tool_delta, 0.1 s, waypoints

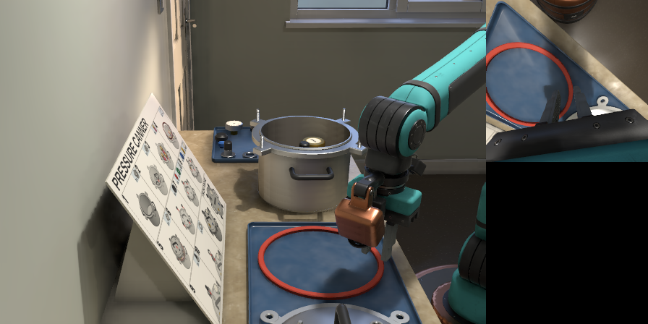R 231 508 787, 0 100 1, 79 1 -61, 26. Camera 1439, 0 40 92, 100 0 0

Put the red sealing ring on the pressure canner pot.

R498505521499500497500
